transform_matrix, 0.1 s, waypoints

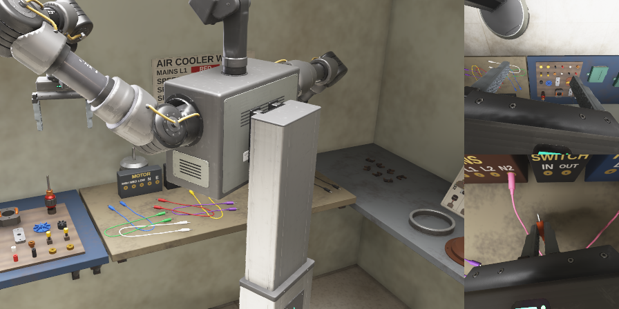R 344 -595 75, 37 -8 -92, -23 -97 -1, 11. L 359 302 506, 0 0 -100, 64 77 0, 110. Base. Camera -736 1063 969, 55 -74 -39, -80 -60 2
right matrix: 0.899 -0.229 0.372 0.344 -0.214 -0.973 -0.082 -0.595 0.381 -0.006 -0.924 0.075; gripper: 0.011
left matrix: -0.766 0.643 0.002 0.359 0.643 0.766 0.001 0.302 0.000 0.002 -1.000 0.506; gripper: 0.110
base: 0.000 0.000 0.000

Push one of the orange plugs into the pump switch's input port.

right matrix: 0.821 -0.438 0.365 0.362 -0.402 -0.899 -0.175 -0.612 0.405 -0.003 -0.914 0.068; gripper: 0.006
left matrix: -0.775 0.632 0.002 0.358 0.632 0.775 -0.003 0.302 -0.003 -0.001 -1.000 0.506
base: 0.000 0.000 0.001
